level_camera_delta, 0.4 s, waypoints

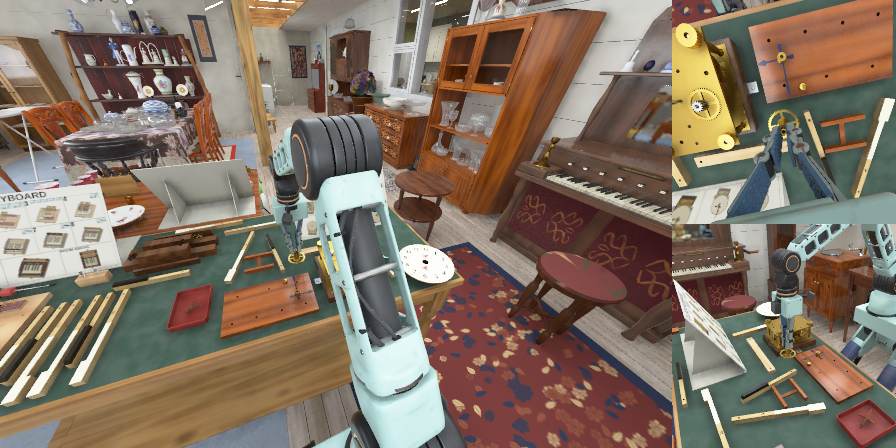R -137 497 567, 0 100 0, -93 0 -37, 9. Base. Camera 603, 0 58 81, 100 0 0

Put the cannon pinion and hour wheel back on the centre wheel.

R514382499500500500491 B500500500
